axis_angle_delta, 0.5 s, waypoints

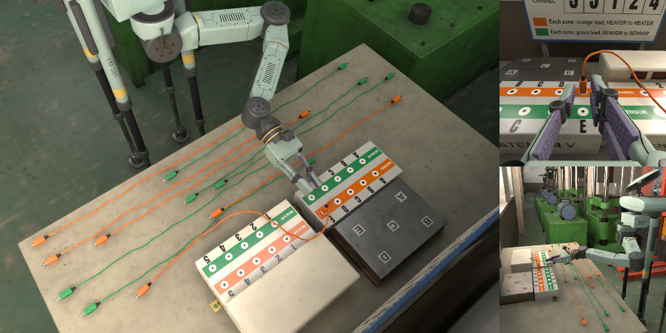R 823 82 108, 98 0 -21, 0 -100 1, 21. Base. Camera 1114 -344 1009, -41 32 -86, 60 80 1

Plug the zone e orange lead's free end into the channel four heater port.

position: -1.5 -0.6 2.0; rotation: -0.76 0.62 0.18 1.5
